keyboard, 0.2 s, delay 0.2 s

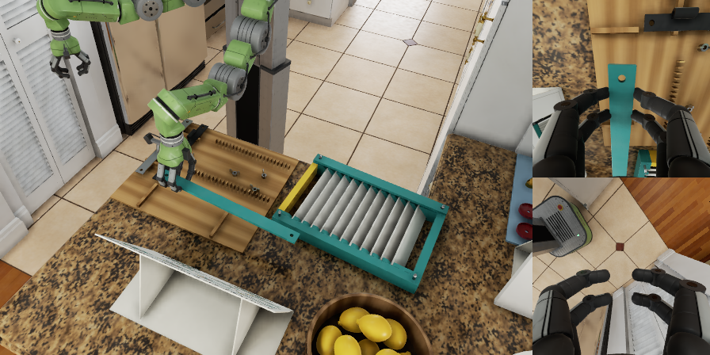R -667 939 1400, 0 100 0, -91 0 -41, 27, tips 18 -21 130, 18 22 131, -18 22 131, -18 -21 131. L -219 930 876, 0 100 -1, 46 2 89, 27, tips 19 21 145, 18 -22 145, -18 -21 145, -18 22 145. Base. Camera 1053, 2 72 69, 100 -3 0

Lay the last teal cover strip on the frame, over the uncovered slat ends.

R> x1 L> d53 r2 s7 x15
